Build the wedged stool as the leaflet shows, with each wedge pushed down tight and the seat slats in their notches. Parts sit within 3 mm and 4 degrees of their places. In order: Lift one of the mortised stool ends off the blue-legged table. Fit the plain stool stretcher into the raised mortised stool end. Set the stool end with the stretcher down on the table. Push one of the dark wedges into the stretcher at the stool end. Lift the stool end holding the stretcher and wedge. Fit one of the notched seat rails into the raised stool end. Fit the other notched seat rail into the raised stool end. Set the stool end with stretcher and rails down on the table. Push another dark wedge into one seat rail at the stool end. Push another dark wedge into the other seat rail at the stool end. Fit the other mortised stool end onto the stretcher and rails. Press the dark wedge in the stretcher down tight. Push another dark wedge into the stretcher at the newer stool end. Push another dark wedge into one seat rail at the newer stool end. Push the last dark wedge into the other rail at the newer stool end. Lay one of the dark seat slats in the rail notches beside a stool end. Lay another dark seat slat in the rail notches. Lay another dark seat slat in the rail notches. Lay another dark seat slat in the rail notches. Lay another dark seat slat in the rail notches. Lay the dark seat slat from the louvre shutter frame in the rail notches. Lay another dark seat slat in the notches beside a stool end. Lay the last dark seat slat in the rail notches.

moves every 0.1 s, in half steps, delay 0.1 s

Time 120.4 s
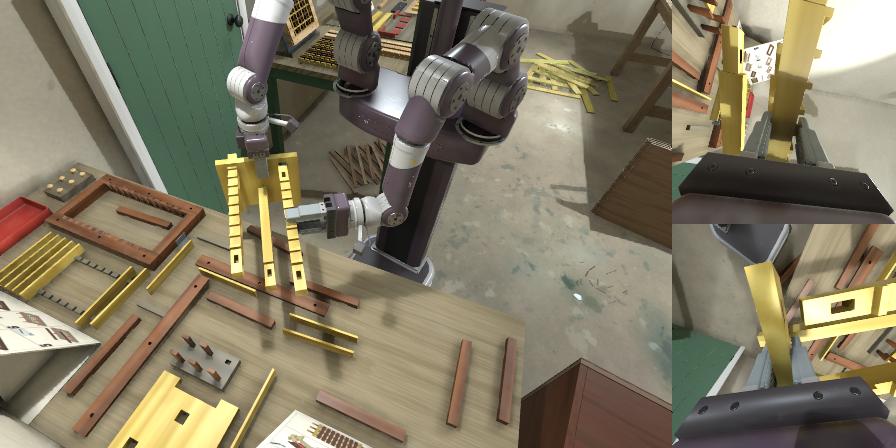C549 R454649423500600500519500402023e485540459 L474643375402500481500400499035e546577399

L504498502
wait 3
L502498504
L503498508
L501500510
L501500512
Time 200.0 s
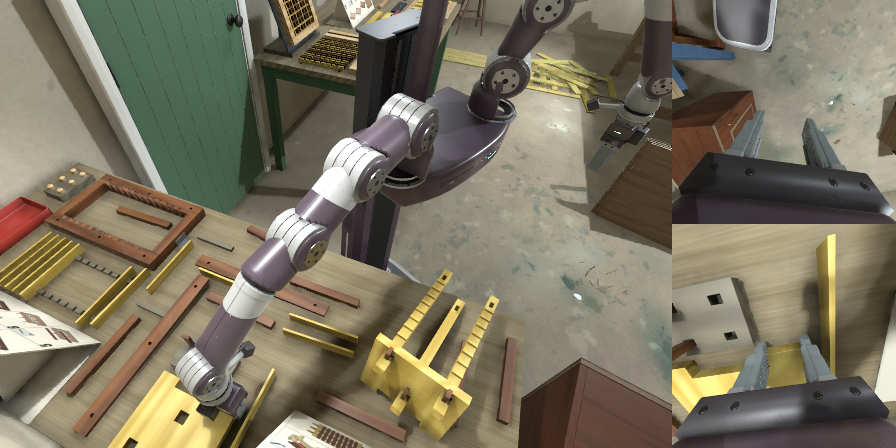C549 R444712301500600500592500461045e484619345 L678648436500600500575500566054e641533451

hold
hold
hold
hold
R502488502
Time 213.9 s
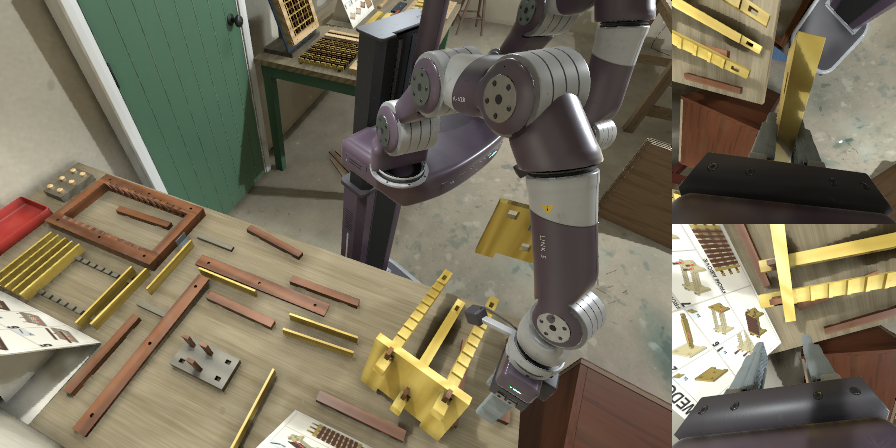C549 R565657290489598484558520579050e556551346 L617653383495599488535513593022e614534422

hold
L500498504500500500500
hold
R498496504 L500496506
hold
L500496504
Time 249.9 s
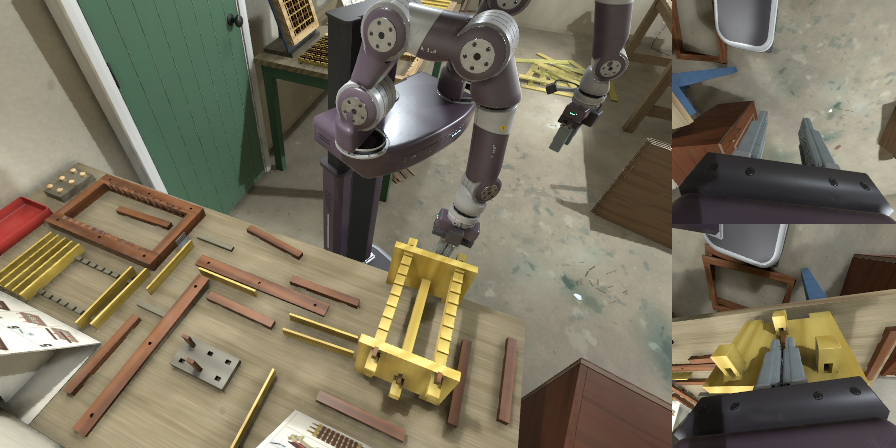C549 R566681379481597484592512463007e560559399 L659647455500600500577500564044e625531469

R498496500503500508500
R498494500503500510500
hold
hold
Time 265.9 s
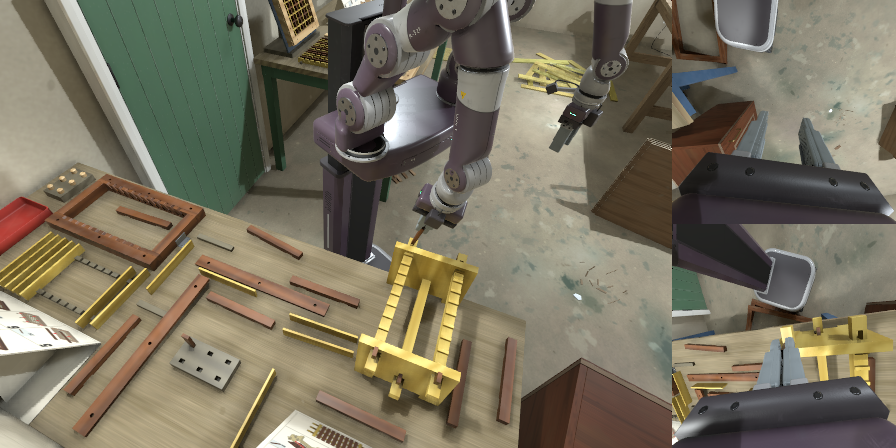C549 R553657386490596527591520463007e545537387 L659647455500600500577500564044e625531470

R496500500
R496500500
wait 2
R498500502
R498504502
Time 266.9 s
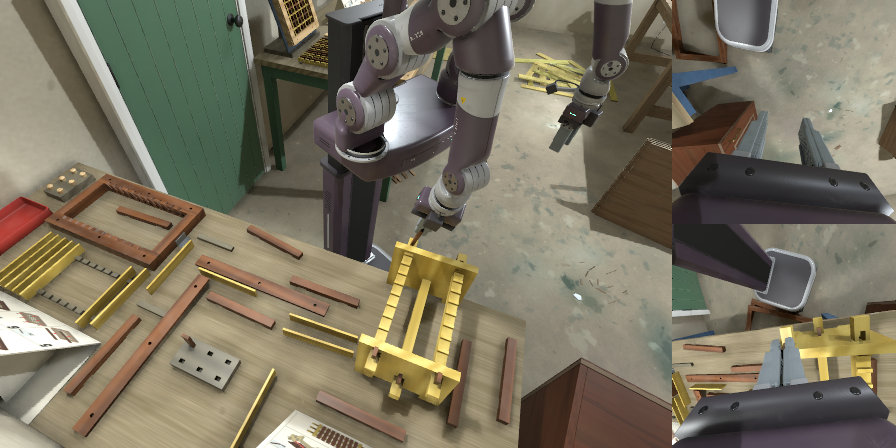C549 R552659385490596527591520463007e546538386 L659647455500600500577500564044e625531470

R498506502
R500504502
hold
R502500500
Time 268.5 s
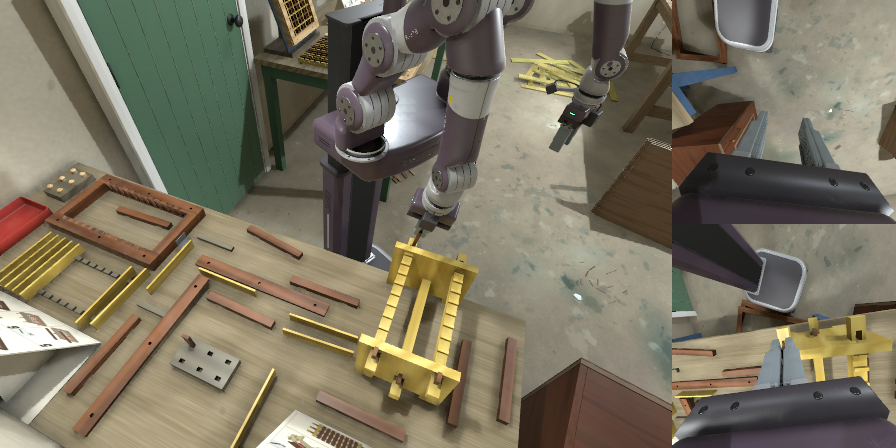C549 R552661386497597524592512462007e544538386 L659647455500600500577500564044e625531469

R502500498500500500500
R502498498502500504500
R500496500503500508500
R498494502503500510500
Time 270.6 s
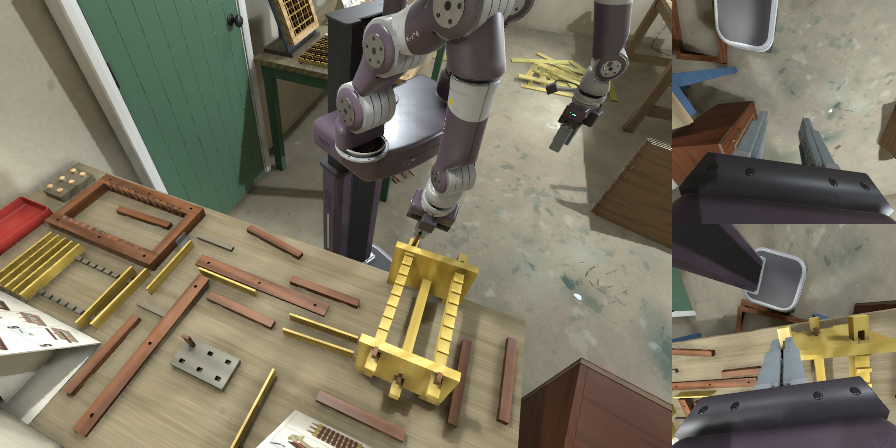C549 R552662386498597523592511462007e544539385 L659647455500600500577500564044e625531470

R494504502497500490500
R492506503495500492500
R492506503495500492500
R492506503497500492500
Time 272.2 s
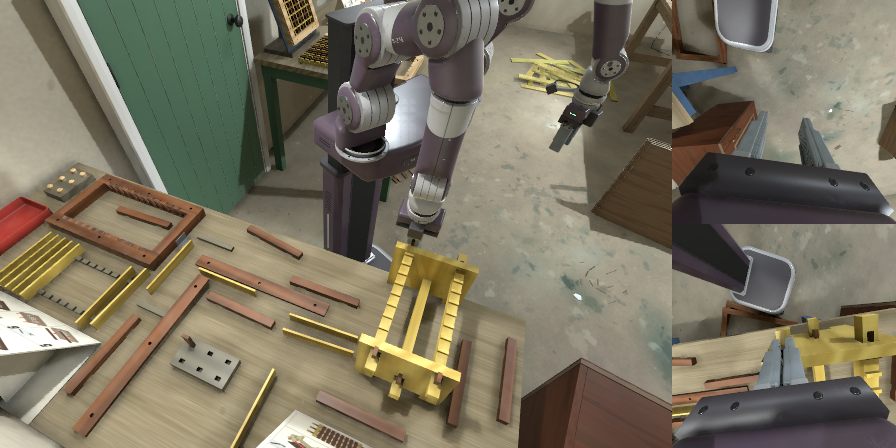C549 R550670386508598519593500462007e540545383 L659647455500600500577500564044e625531470

R496504502
R496504502
R498506502
R498506500
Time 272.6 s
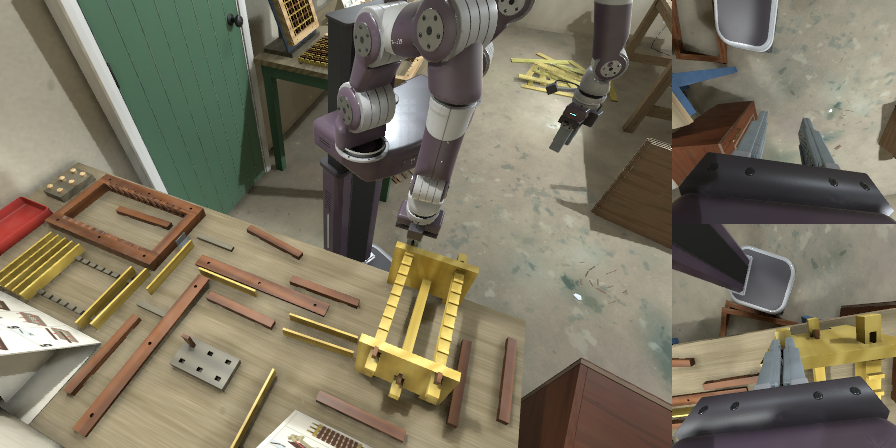C549 R550671386508598519593500462007e540546383 L659647455500600500577500564044e625531469

R498504500
R498506502
R498508502
R498510500
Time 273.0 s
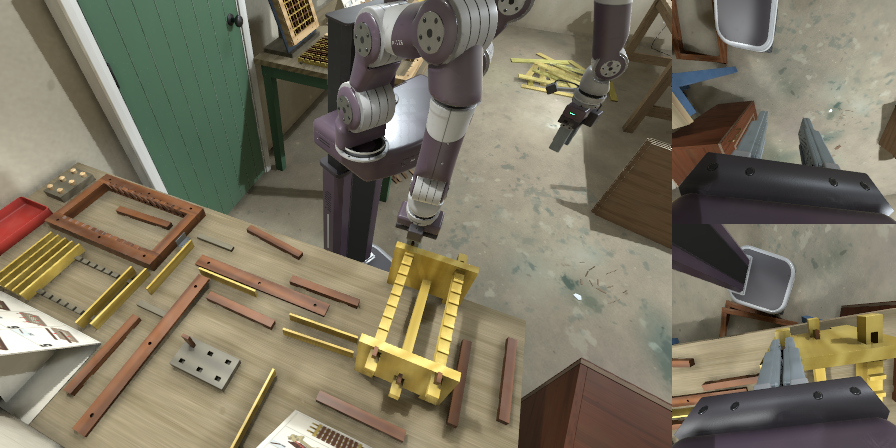C549 R550672386508598519593500462007e540547383 L659647455500600500577500564044e625531469

R498498500
hold
hold
hold
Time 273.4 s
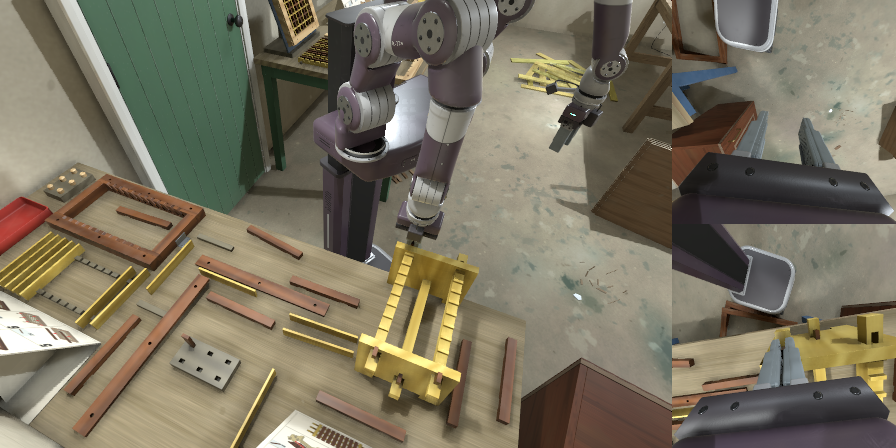C549 R550672386508598519593500462007e540547383 L659647455500600500577500564044e625531470

hold
hold
R498498502500500500515
hold
hold
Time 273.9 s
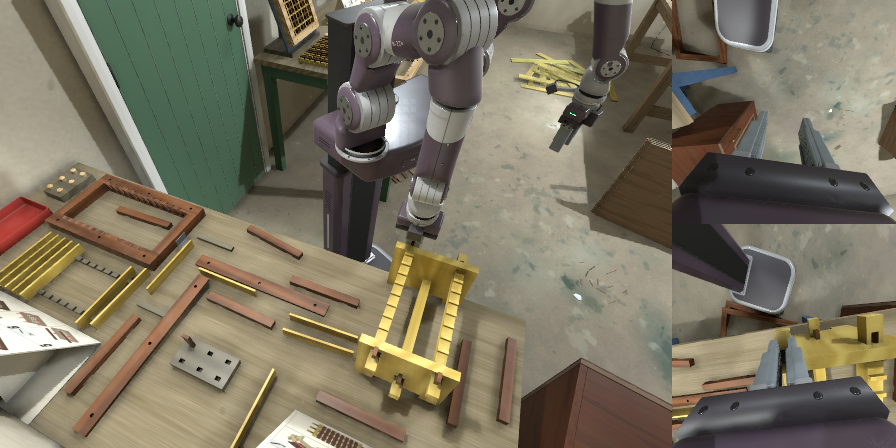C549 R550672386508598519593500462022e540547383 L659647455500600500577500564044e625531470

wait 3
R498490502
R496480504
R494464506498498498500
R486452505498494498504
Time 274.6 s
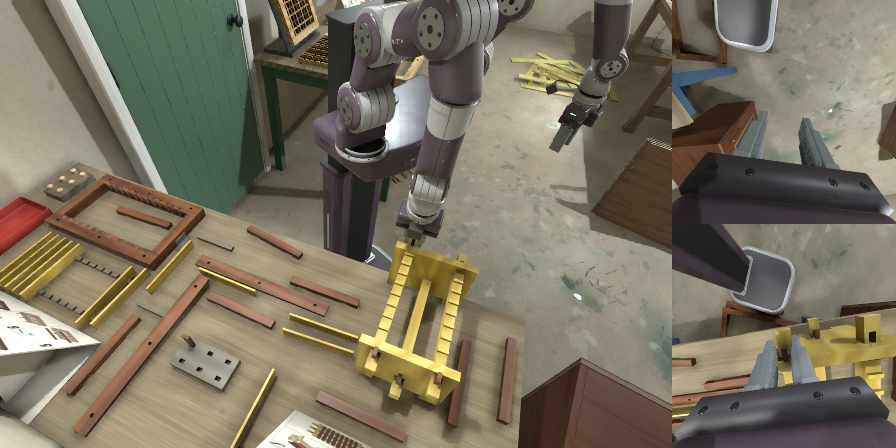C549 R550670386508598519593500462022e540545384 L659647455500600500577500564044e625531469

R466458497498488496500
R440474483495480492500
R413494465493470489500
R392508450489462489500
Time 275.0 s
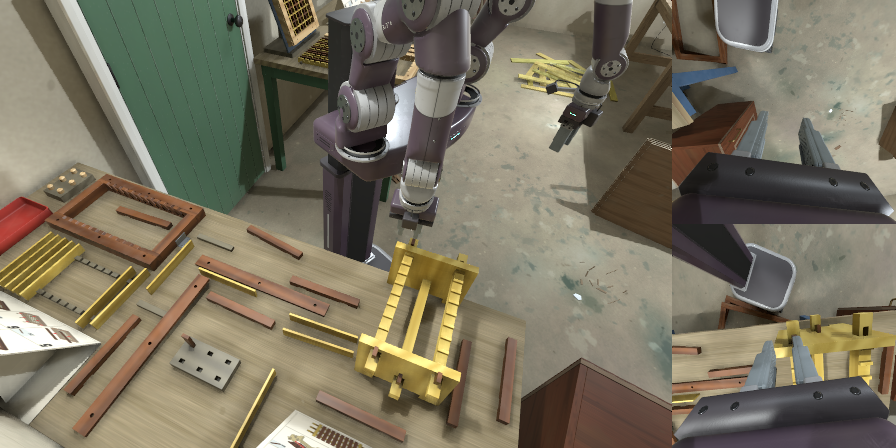C549 R543662385510598517595496470026e532537387 L659647455500600500577501564044e625531470

R379520447487458491500
R373524448485456493500
R372522450486458497500
R372520450484458499500
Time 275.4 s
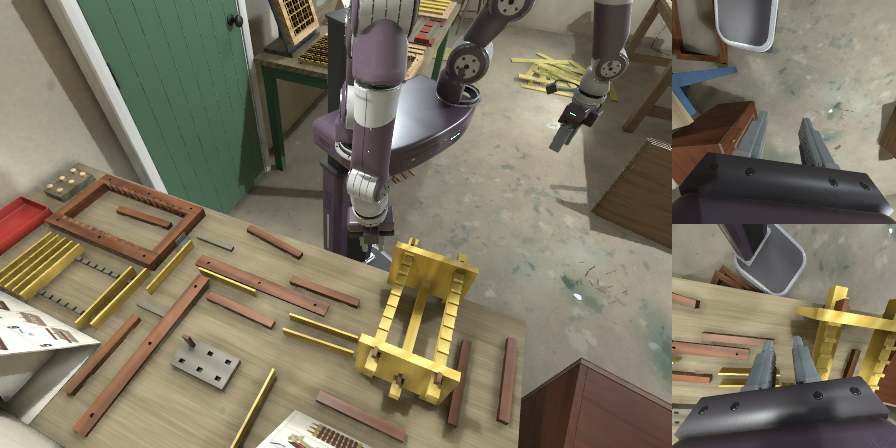C549 R520665375515598513599485499026e513541384 L659647455500600500577501564044e625531470

R371518448484458501500
R374520450486458505500
R372520450487458507500
R372520450487458507500
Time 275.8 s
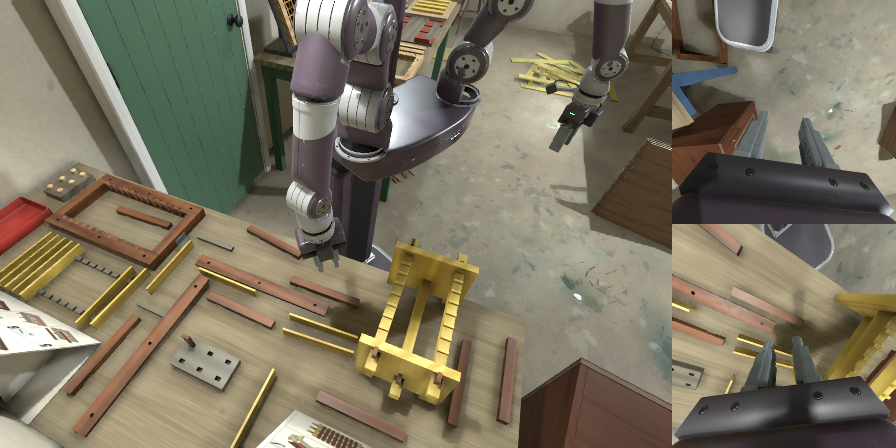C549 R494669364514599506594485530026e496546382 L659647455500600500577501564044e625531470

R370520450489458509500
R370520452491460511500
R370520452491460513500
R370520454493460515500
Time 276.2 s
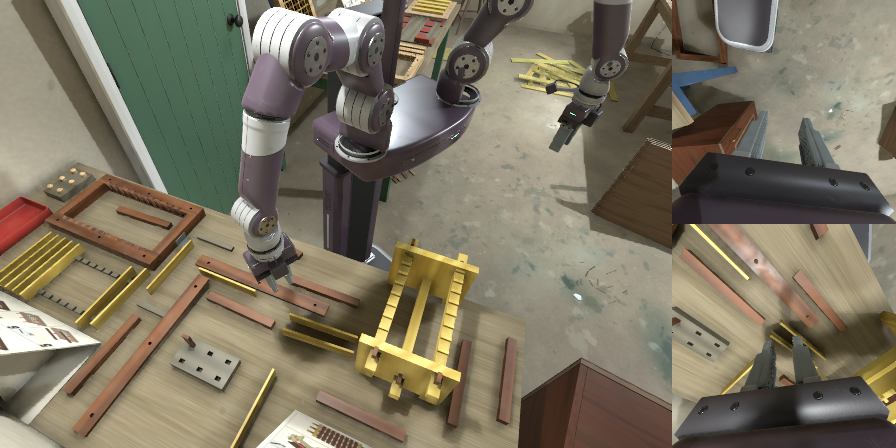C549 R467673354509600502582492557026e482555379 L659647455500600500577500564044e625531470

R372520454497460516500
R374520454499460516500
R374518454501462516500
R376518456503464516500
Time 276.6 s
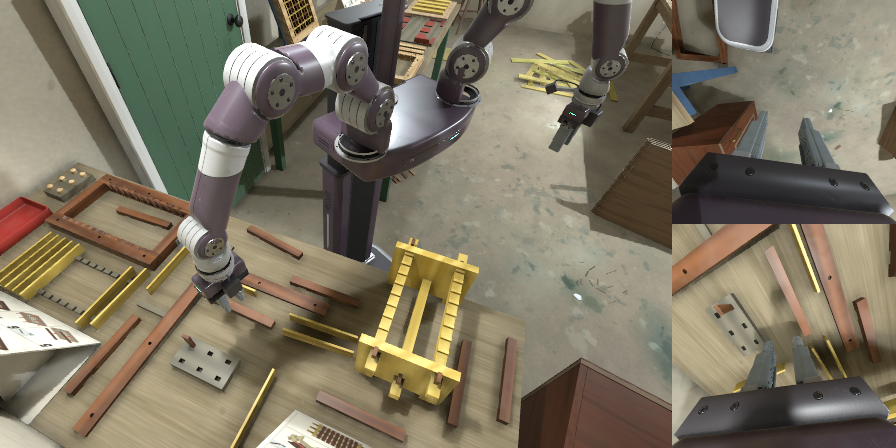C549 R441677344500600501562499578026e471566376 L659647455500600500577500564044e625531470

R391520461503468514500
R411524467505474512500
R440530477503482510500
R465532487501490508500
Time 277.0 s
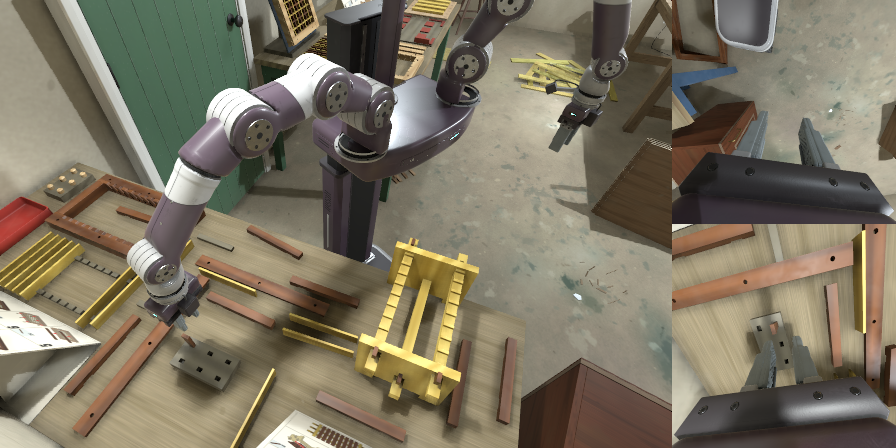C549 R418682336492600504543500590026e462582372 L658647455500600500577500564044e625531470

R484524495
R494512498
hold
R502500502500500500500
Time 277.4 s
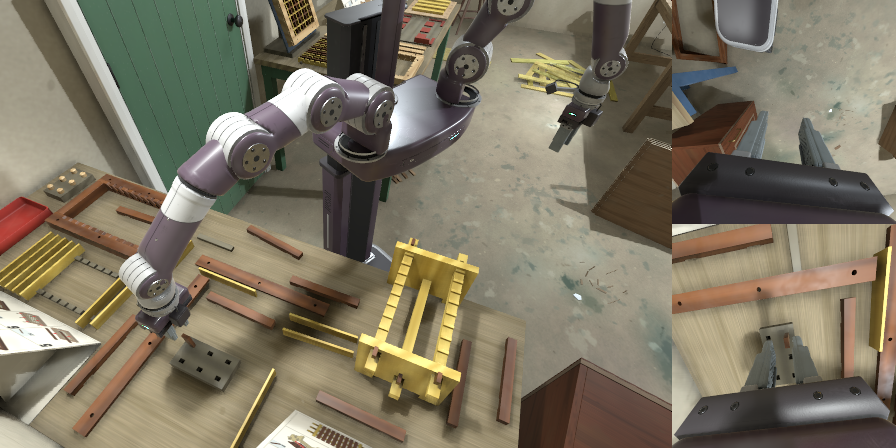C549 R413687334489599504539501592026e461589371 L659647455500600500577500564044e625531470

hold
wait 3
R502498502
R504498502
hold
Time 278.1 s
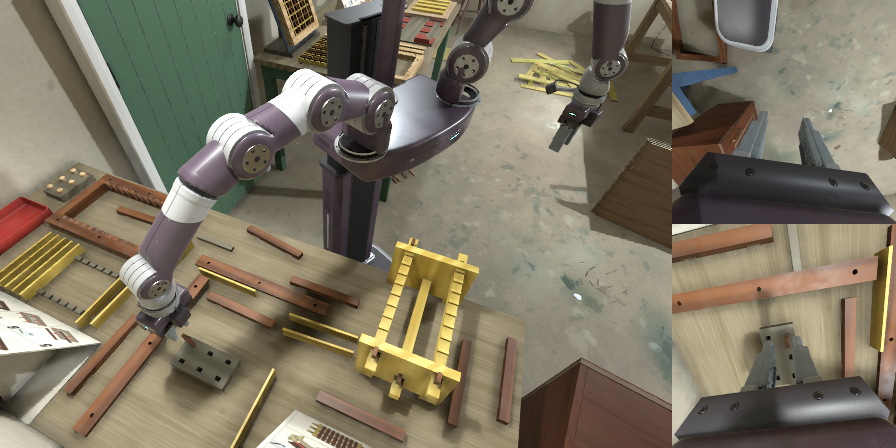C549 R414687334489599504539501592026e461590371 L659647455500600500577500564044e625531470

hold
hold
R500506504
R500516506502500500500
R500526506
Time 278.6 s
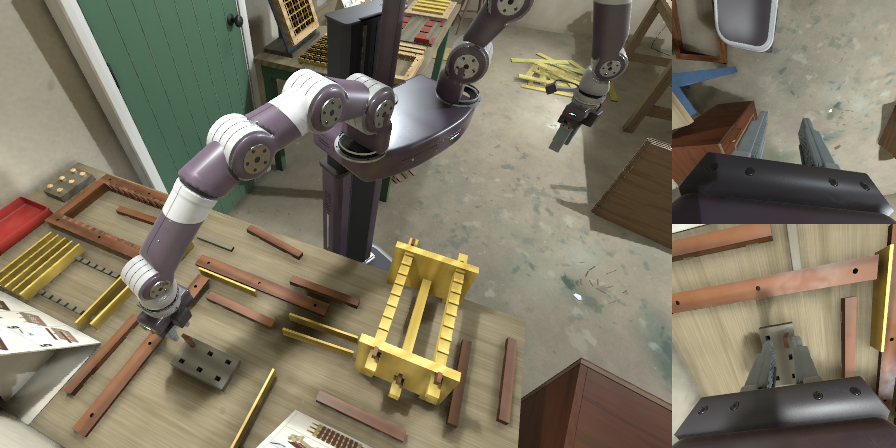C549 R414688334489599504539500592026e461590371 L659647455500600500577500564044e625531470

R500528502
R500528502
R500526502
R500522502
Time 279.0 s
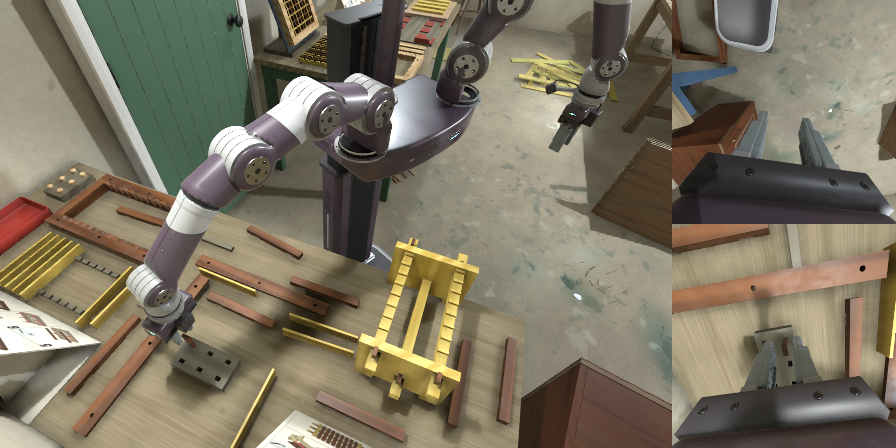C549 R414694334489599505539499592026e460595370 L659647455500600500577500564044e625531470

R500520504500498500500
R500512502
R500506502
hold
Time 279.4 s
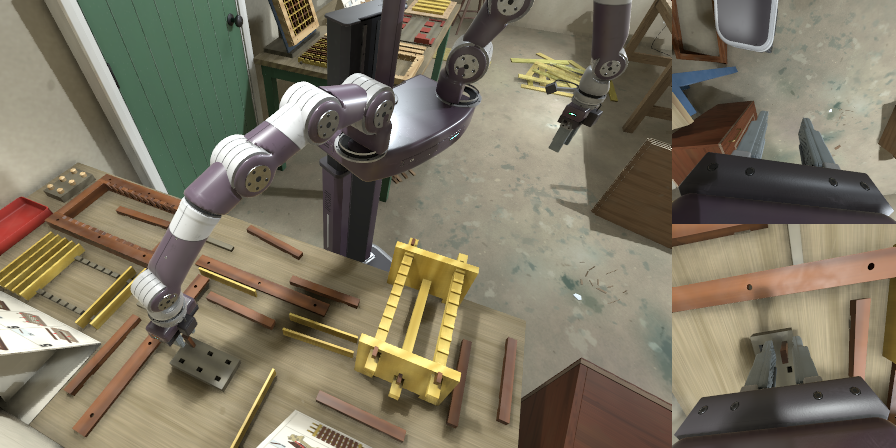C549 R414698334489599505538499593026e460600370 L659647455500600500577500564044e625531470

hold
R502498502500500500474
hold
hold
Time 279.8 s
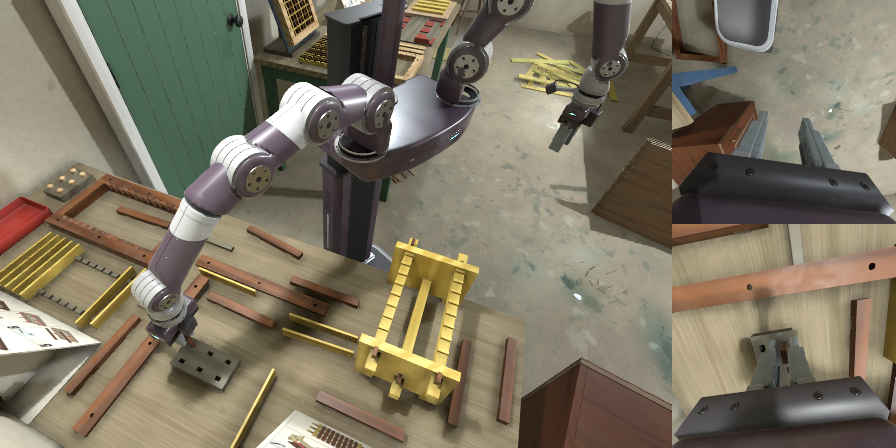C549 R414699334489599505538499593008e460600370 L659647455500600500577500564044e625531470

hold
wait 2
R500484502
R502466502
R506436502498502500500
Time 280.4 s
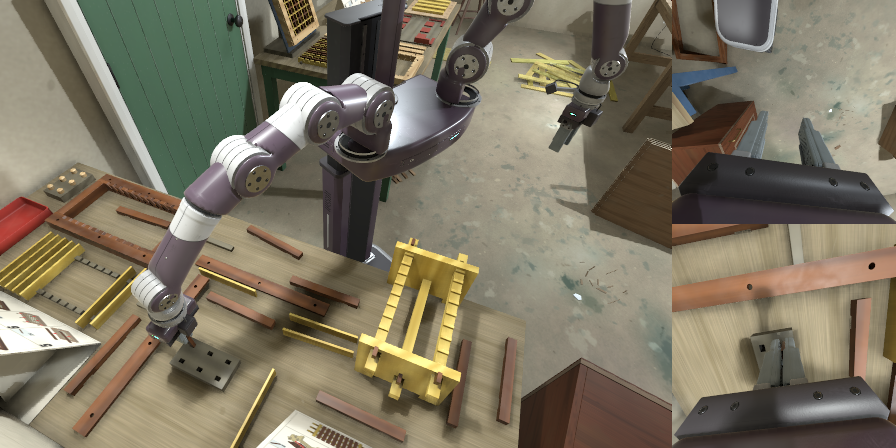C549 R414698334489599505538499593007e460599370 L659647455500600500577500564044e625531470

R518410505498504498500
R543384513496510496500
R572370520491516493500
R601376530489522489500
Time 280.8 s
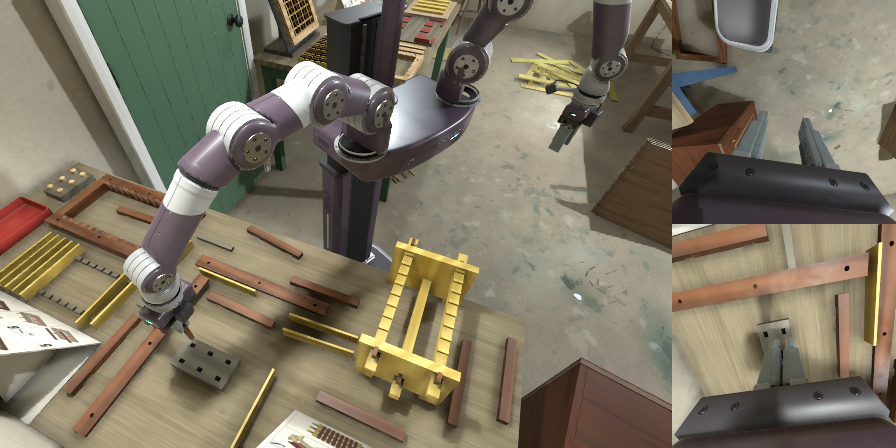C549 R418681335489599503541502591007e463581372 L658647455500600500577500564044e625531470

R621396538489526485500
R634426539490530481500
R635452537494530480500
R635476535496532480500
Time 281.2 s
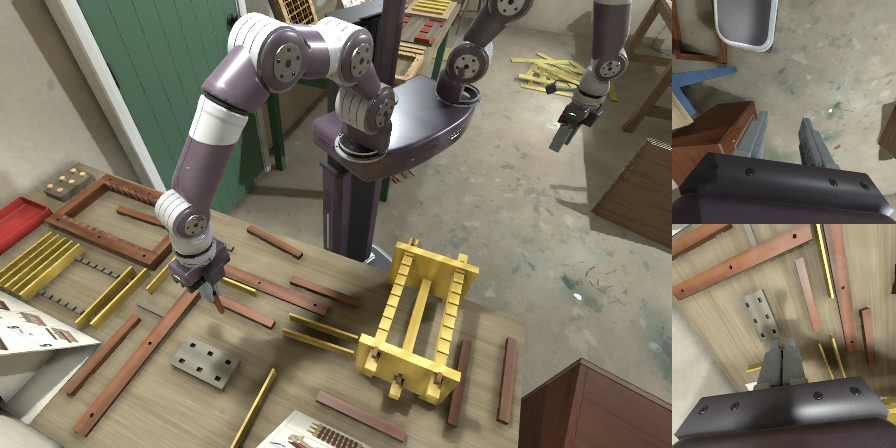C549 R441659342496600495557506582007e476553381 L659647455500600500577500564044e625531469

R635488535496532480500
R635492537498532480500
R633492537502534480500
R633492537504534480500
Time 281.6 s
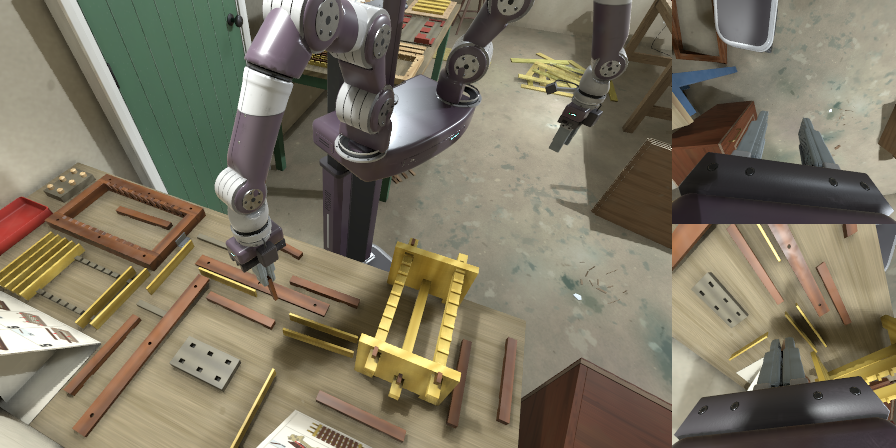C549 R469656348507599491575501566007e489543387 L659647455500600500577500564044e624531469

R635492537507534481500
R635492535507534483500
R635492535509536483500
R633490537511536485500
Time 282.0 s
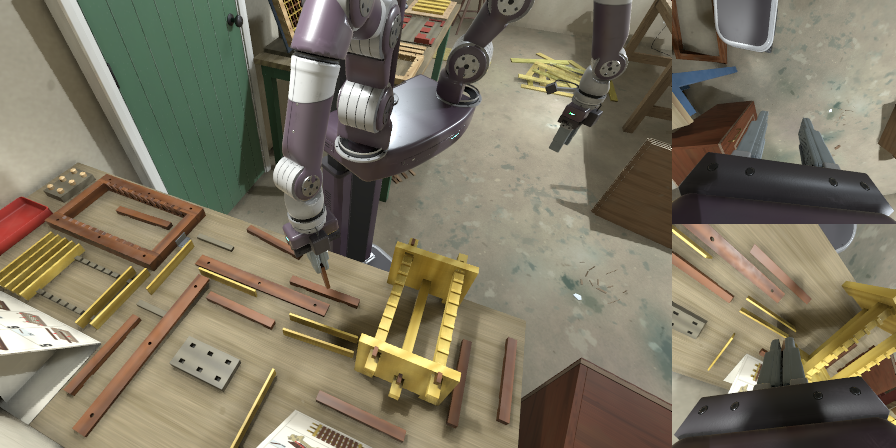C549 R497655355516598492588490546007e501538391 L659647455500600500577500564044e624531469

R632490542513536485500
R632490542513536487500
R632490540515536489500
R631490538515536491500
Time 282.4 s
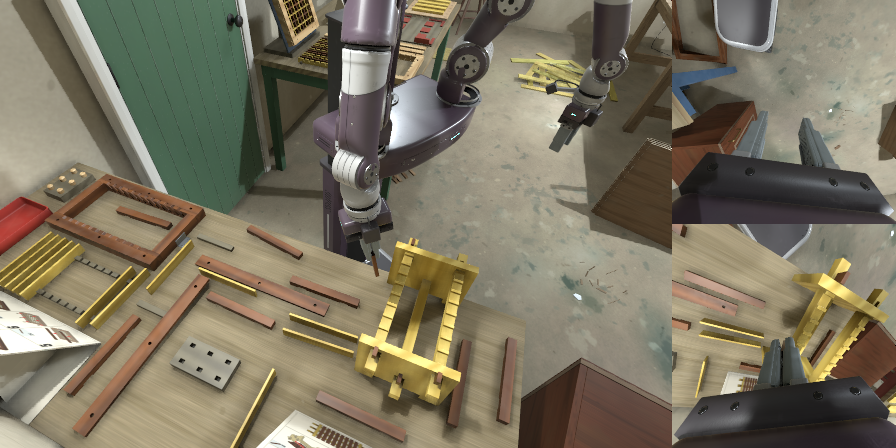C549 R524653363521598495596480520007e514534395 L659647455500600500577500564044e624531469

R631492538515538493500
R631494538515538493500
R627494538516538495500
R619496537516536497500
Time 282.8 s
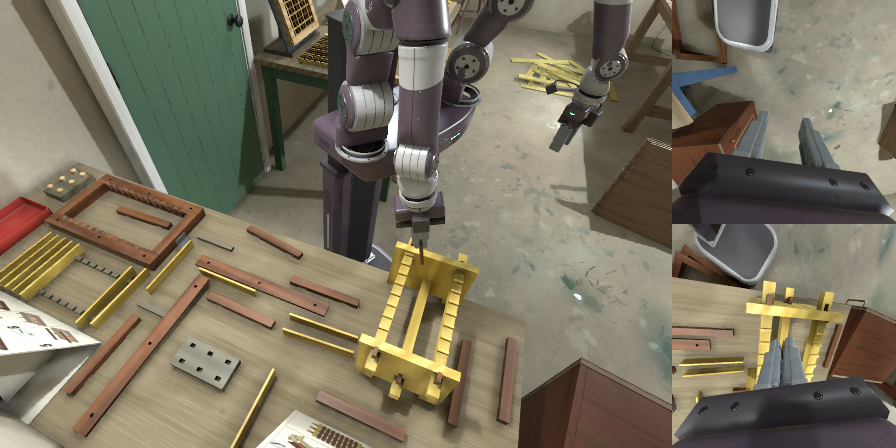C549 R551652370523597499597477491007e527532396 L659647455500600500577500564044e624531469

R609500531514532497500
R584512521510524497500
R555524510508516499500
R528526500504510498500
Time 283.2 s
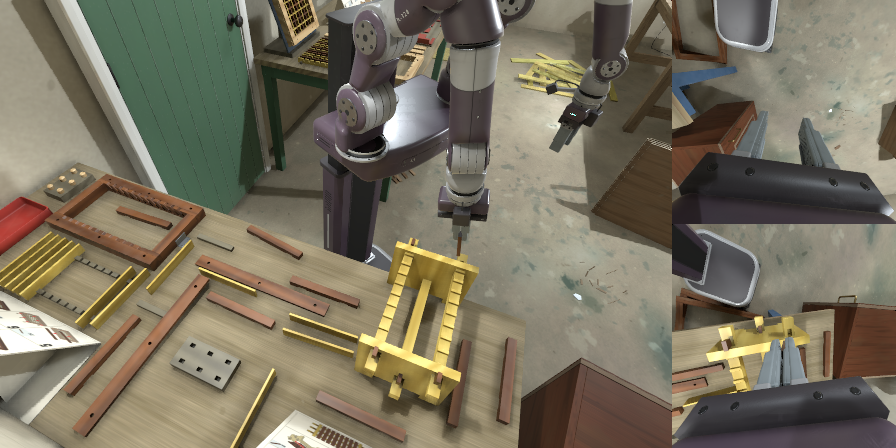C549 R573653376523597502592479468007e542534395 L659647455500600500577500564044e624531469

R507522493
R498512496
R498504500500500500500
hold
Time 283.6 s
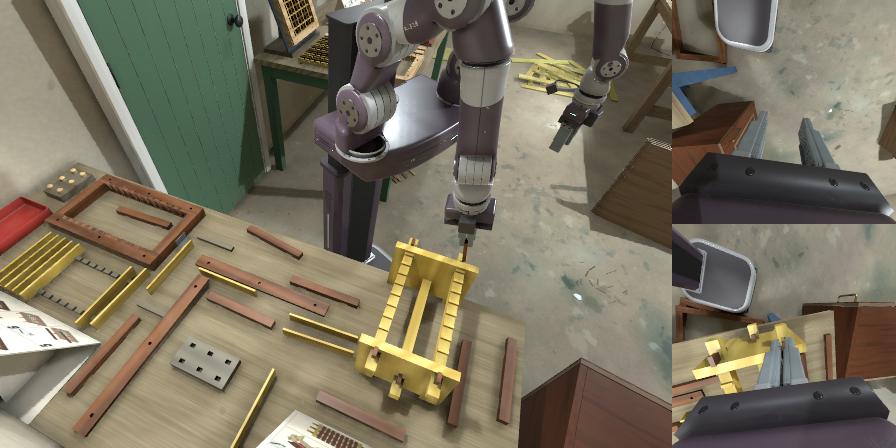C549 R577658376524597503590479463007e545538393 L659647455500600500577500564044e624531470

hold
hold
R498498500
hold
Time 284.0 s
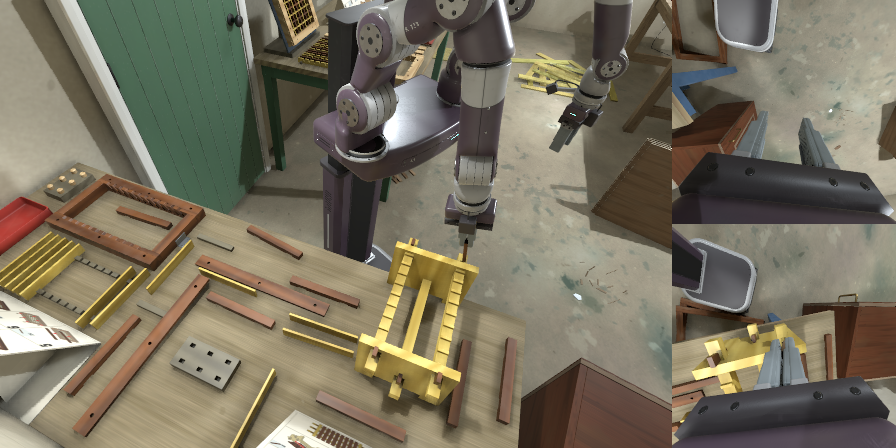C549 R577658376524597503591479463007e546538393 L659647455500600500577500564044e625531470

R496502500
R496506498
R496508498
R496510498500502500500
R494506500
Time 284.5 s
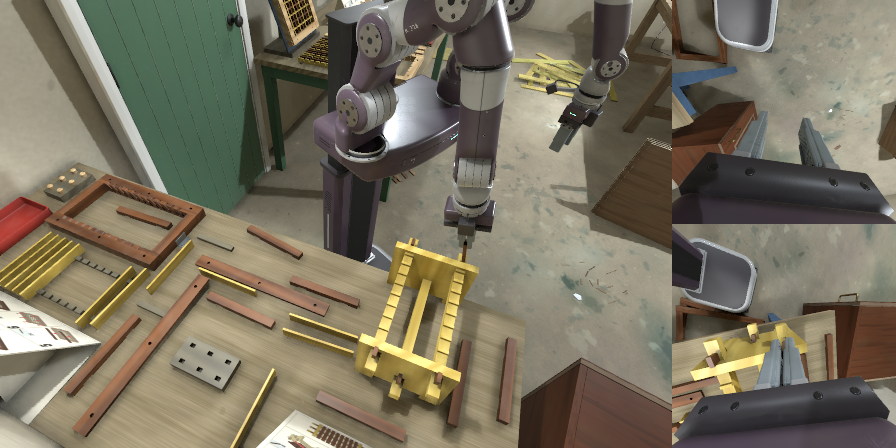C549 R577660376524597503591479463007e546539392 L659647455500600500577500564044e625531470

R492502503
R494500502
R494502502
R498500500502500504500
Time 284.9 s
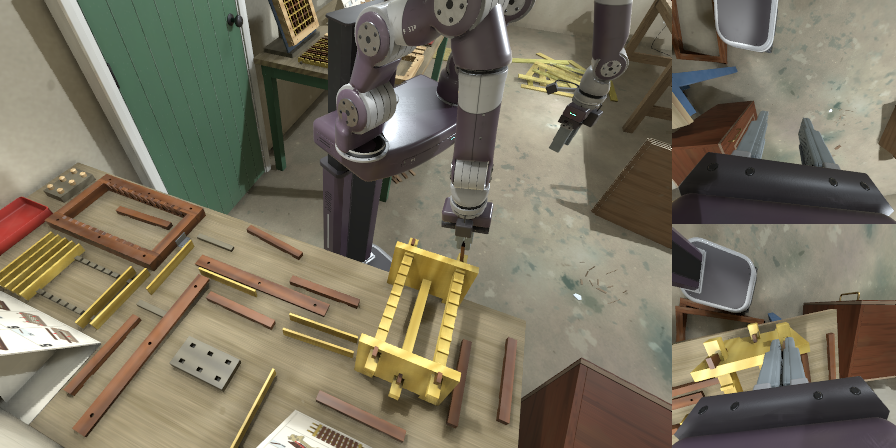C549 R576661376524597503590479462007e545540392 L659647455500600500577500564044e625531470

R500500498505500510500
R504504498505500512500
R504506498505500512500
R506508498503500510500
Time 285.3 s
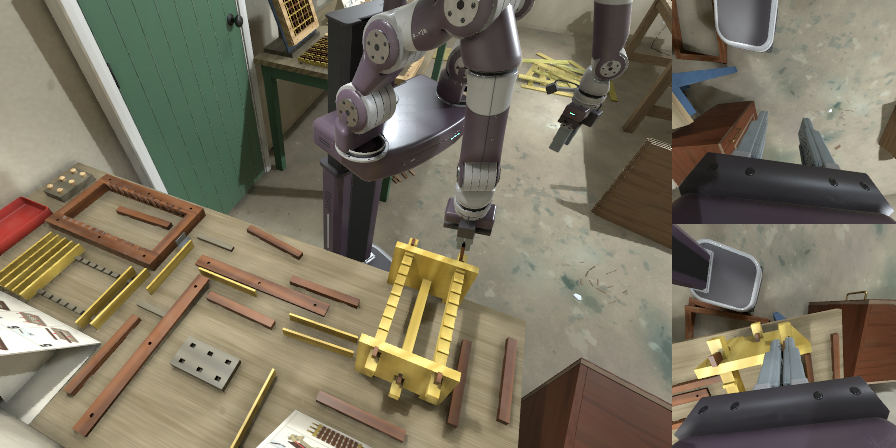C549 R576661375518598506591485462007e549539389 L659647455500600500577500564044e625531469

R496498500500500496500
hold
hold
hold
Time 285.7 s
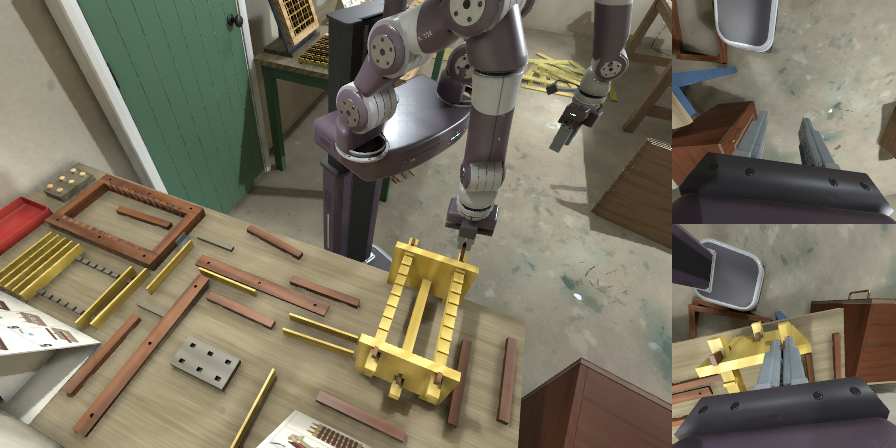C549 R576661375518598506591486462007e550539389 L659647455500600500577501564044e625531469

hold
hold
R500496504498500496500
R500494504495500492500
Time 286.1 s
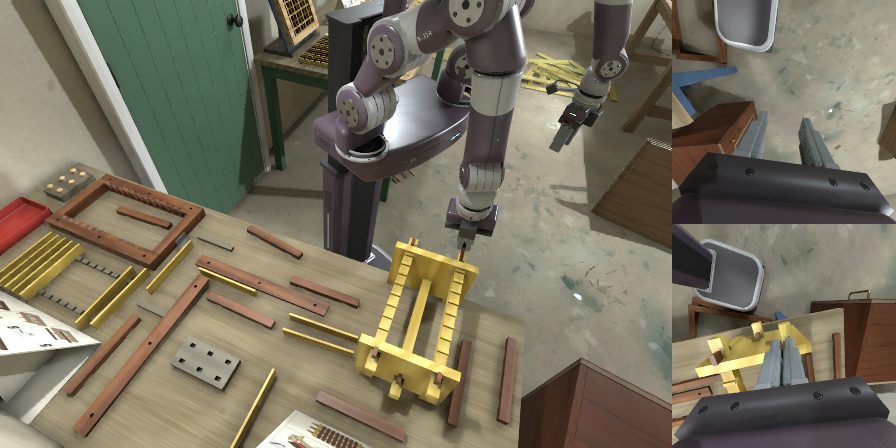C549 R576661375517598506591486462007e550539389 L659647455500600500577500564044e625531470

R500492502495500490500
R500494502495500492500
R498496502
R498498502500500498500
